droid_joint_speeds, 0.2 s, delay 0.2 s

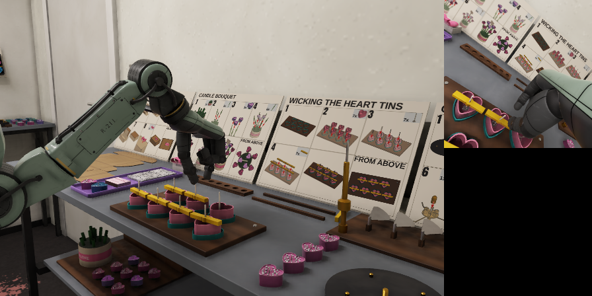R joints 16 2 129 9 -91 -11, 540 -82 103, 7 -1 -100, 100 -4 7, 8, tips 20 37 149, 21 76 150, 8 53 90, -13 48 79. Torso joints 670. Base. Camera -26 -736 329, 68 71 -19, 72 -70 0

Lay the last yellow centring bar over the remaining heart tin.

[-0.16, 0.23, -0.29, -0.55, 0.05, 0.65, 0.96, -0.005, -0.009, 0.002, -0.002, 0.009, 0.003, 0.000, 0.000, 0.000, -0.005, 0.000, -0.001, 0.000, 0.000, 0.000, 0.00]
